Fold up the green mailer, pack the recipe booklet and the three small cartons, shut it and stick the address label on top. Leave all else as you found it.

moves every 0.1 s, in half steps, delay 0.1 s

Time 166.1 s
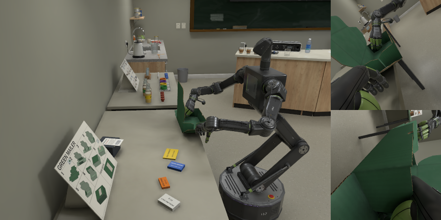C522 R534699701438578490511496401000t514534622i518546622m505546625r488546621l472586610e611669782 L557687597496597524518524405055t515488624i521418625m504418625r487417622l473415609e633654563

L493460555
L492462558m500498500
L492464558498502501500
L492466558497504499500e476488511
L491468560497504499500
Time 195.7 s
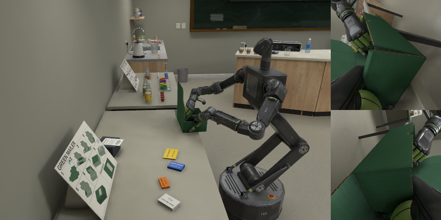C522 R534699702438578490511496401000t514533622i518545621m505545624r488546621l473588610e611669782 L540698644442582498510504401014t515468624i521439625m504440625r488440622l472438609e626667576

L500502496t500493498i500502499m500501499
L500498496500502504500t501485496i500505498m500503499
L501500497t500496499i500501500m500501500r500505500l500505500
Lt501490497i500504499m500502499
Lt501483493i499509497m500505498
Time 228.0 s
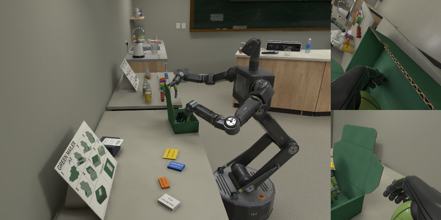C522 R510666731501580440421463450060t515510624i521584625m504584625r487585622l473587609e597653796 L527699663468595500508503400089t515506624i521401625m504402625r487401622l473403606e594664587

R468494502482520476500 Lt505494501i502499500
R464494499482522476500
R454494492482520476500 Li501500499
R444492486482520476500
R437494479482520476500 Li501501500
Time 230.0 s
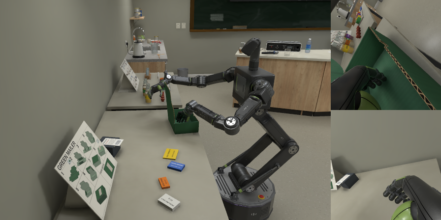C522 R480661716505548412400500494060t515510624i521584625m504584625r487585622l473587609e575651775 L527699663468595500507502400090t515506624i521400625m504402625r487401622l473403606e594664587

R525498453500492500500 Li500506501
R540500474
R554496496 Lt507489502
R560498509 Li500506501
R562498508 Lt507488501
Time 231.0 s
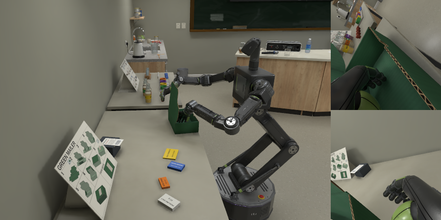C522 R505661705509548413401500489057t513512624i521584625m504584625r487585622l473587609e588653789 L527699664468595500507502400090t515507624i521401625m504402625r487401622l473403606e594664588

R502490437t504495500
R497492447 Lt507486502
R494494461 Lt507486502
R494496480t503499501 Lt507486502
Li501509501
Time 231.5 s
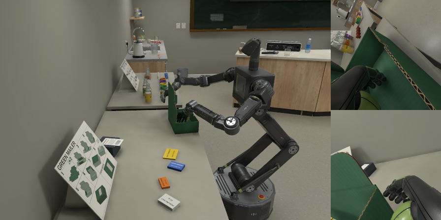C522 R505659692510548413401500489062t515507624i521584625m504584625r487585622l473587609e583653784 L527699663468595500507502400090t515506624i521400625m504402625r487401622l473403606e594664588

Rt503501501 Lt507485502
Li501510501
R500500496t501499500i500495500m500495500r500495500l500495500
R496500491t500499499 Li500510502
R492500484i500495500r500495500l500496500 Lt508484502
R486498478i500495500m500495500r500495500l500496500
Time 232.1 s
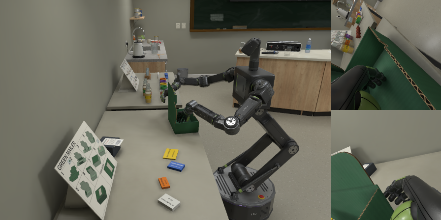C522 R505659692510548413401500489059t515506625i521580625m504581625r487581622l473583609e582654783 L527699663468595500507502400090t515506624i521401625m504402625r487401622l473403606e594664588

R483498473i500495500r500495500l500495500 Li501511502
R483500473i500495500m500496500r500494500
R484500475t501501501i500495500m500496500r500494500l500496500
R492500484i500495500m500496500r500494500l500495500 Lt508483502
R501500490i500495500m500496500r500494500
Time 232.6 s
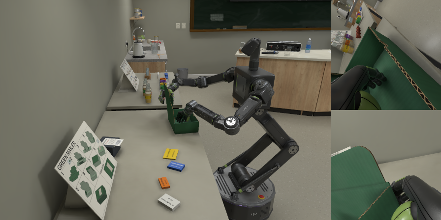C522 R500659686510548413401500489054t514505624i521573625m504575625r487573622l473577609e578654777 L527699663468595500507502400089t515506624i521401625m504402625r487401622l473403606e594664588

R504502495i500495500m500496500r500494500l500495500
R507502496i500495500m500496500r500494500l500495500 Lt508483502i500511502
R508502497i500495500m500496500r500494500l500495500 Lt508483503
R508502497i500495500m500496500r500494500l500495500
R508502497i500495500m500496500r500494500l500495500 Li501511502
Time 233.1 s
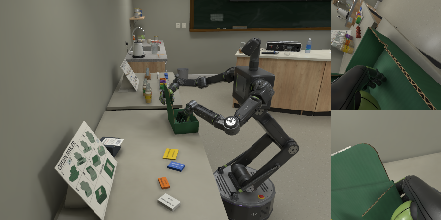C522 R502659685510548413401500489047t515505624i521565625m504568625r487564622l473569609e578654777 L527699663468595500507502400089t515506624i521401625m504402625r487401622l473403606e594664588

R505502497i500495500m500496500r500494500l500495500 Li501511502
R502502496i500495500m500496500r500494500l500495500
R500502496i501500500m500496501r500499499l500495500
R497500495i500502500m500496501l500495500
R493500497m500495500l500495500 Lt507484502
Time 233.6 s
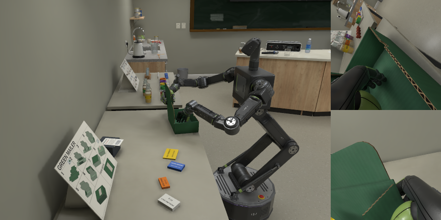C522 R503660684509548413401500489041t515504625i521559626m504562625r487557622l473561609e578655778 L527699663468595500507502400088t515505625i521402626m504402625r487401622l473403606e594664587

R491500497m500494500l500495500
R491500497m500494500l500495500
R493500497m500494500 Lt507485502i501511501
R494498499t500505500i500498500m500499500l500499500
Rt500512500i500495499m500499499
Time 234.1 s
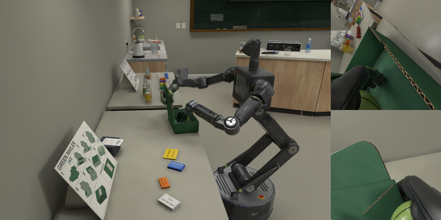C522 R501660684510548413401500489039t516504625i521562626m504554626r487558621l473554609e577655776 L527699663468595500507502400088t515505625i521402626m504402625r487401622l473403606e594664587

Rt500515499i500493498m500497498 Li501510501
R499500498t500514499i500492498m501493498l500496500
Rt500511499i500492499m501491498l500495500
Rt500510499i500493499m501490497r500499500 Lt507486502
Rt500510499i500493499m500491497 Li501509502
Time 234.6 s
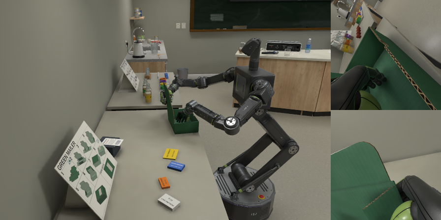C522 R500660684509548413401500489020t515517624i521553624m504550625r487558621l473551610e577655776 L527699663468595500507502400088t515505625i521403625m504402625r487401622l473403606e594664588

R500500500t501511499i499494499
R498500501t501511499i499494499m500494498r501499500 Lt507486501
Rt501512498i499493498m501494497
Rt501513497i500492497r500499500 Lt507487501i501508501
Rt501515496i499491496
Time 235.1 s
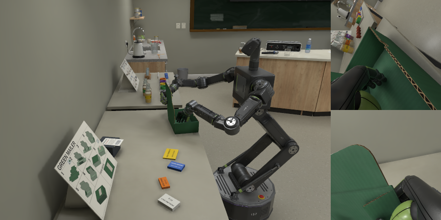C522 R500660684509548413401500489006t516524624i520546624m503545625r488556621l473549609e577655776 L527699663468595500507503400088t515505624i521403626m504402625r487401622l473403606e594664587

Rt501516496i499491496m501494496r500499500
R500500500t500508498i500495498m501497498
Rt500499500i501500500m501500500r500501500 Lt507486502
Rt500497500i500503500m500502500r500503500l500502500
Rt500496500i500505500m499504500r500505500l500505500
Rt500492500i501517500m499517500r500509500l500512500 Li501507501
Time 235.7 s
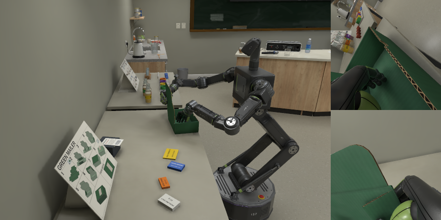C522 R500660684509548413401500489009t516522624i521546624m504546625r488556621l473549609e577655776 L527699663468595500507503400088t515505624i521402625m504402625r487401622l473403606e594664587

Rt500480500i501536501m498534500r500521500l500525501
Rt500469498i500535501m500541500r500527501l499535500
Rt500466495i500535500m501530501r500531500l499535496 Lt507485502
Rt502474494i499519500m502521500l500519496
Rt500486495i500511500r500512499l500510496 Lt507485503
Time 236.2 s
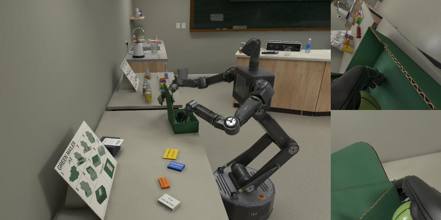C522 R500660684510548413401500489083t516490623i521587625m503588625r488587622l472588610e577655776 L527699663468595500507503400088t515505624i521402625m504402625r487401622l473403606e594664587

Rt503495498l500506497
Rt500501500
Rt500504502 Li502506502
Rt499507502
R504500502t500508503
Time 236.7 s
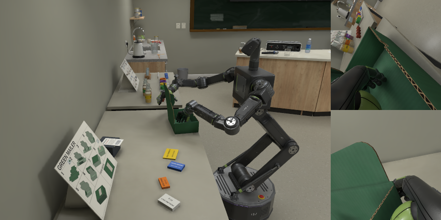C522 R500660684510548413401500489096t517477619i521598625m504598625r488599621l473595607e577655776 L527699663468595500507502400088t515505625i521402625m504402625r487401622l473403606e594664587

R512500507t500508503
R524500515t499508502 Lt506487501
R538500526t499507502e526492540
R542498535t499502501 Lt506488501i501506500
R535498544t499500501
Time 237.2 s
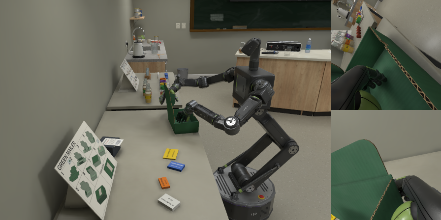C522 R506660687509548413401500489095t516489622i521598625m504599625r488599621l473595607e581654781 L527699663468595500508502400087t515504625i521402626m504402625r487401622l473403606e594664587

R522498552t499502501 L504524500
R507500559t499506501 L508518497501498497500
R498500563t500506501 L513510499502494499500
R495498565 L520496501502492499500
R494496564 L524476501501490497500i501504501
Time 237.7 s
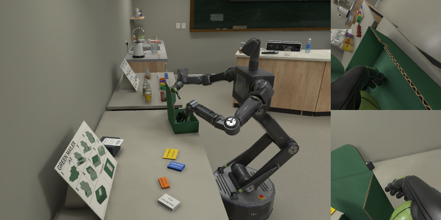C522 R510661702509548413401500489090t515494624i521599625m504599625r488599621l473595607e590652792 L528699663468595499510502400085t514502625i521403625m504402625r487401622l473403606e595665587

R494496561501498502500t500501500 L522450500502492499500t506496501i500499500
R499496550503494505500 L513426499503494501500t497507499i499495499
R508498535507490510500 L508412497t495511498i499495499
R515500519510484515500 L507414488503496498500t494510498
R523502506515480519500 L507426470507492496500
